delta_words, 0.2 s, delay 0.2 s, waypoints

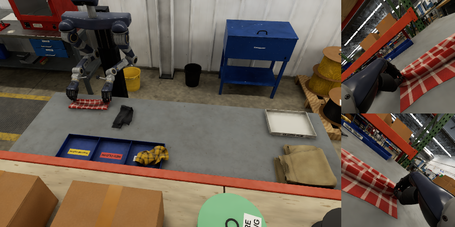R -778 1147 1350, -4 88 -47, -8 -47 -88, 0, tips 20 50 121, 22 61 127, 5 50 123, -12 50 122, -28 52 109. L -530 1148 1327, -5 89 -46, 8 47 88, 0, tips 19 -47 122, 21 -60 127, 4 -50 123, -12 -49 122, -28 -51 110. Base. Camera 1183, -1 70 71, 100 2 0

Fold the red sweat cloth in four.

R down 9 away 4 tipaway 0t501528482i497471487m500495497r500500500l500500500 L down 10 away 4 tipaway 0t502469480i499528487m501507496r500499500l500499500 B500499500
